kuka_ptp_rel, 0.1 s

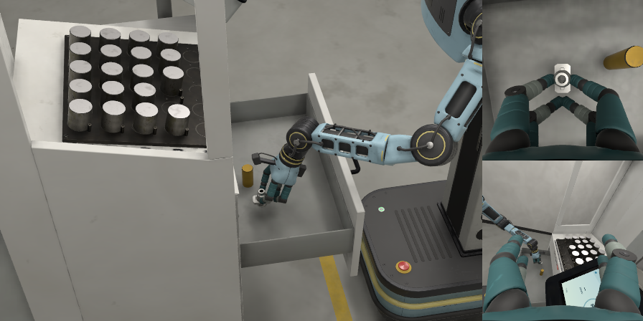R joints 56 52 -5 73 129 -92 21, 518 -314 616, 24 97 -7, 92 -21 33, 112, tips 19 -66 131, 19 66 131, -19 66 131, -19 -66 131. L joints 31 27 -48 77 29 -65 121, 562 181 54, 37 -3 -93, -11 -99 -1, 17, tips 18 16 130, 19 -18 131, -19 -5 126, -19 5 126. Torso joints 689. Camera 791 1506 1484, -9 -71 -70, -99 15 -3

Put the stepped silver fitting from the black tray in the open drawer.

L: PTP_REL {A1 0.02, A2 -0.21, A3 0.02, A4 -0.42, A5 -0.07, A6 0.23, A7 -0.12}
L: GRIP(2.8)
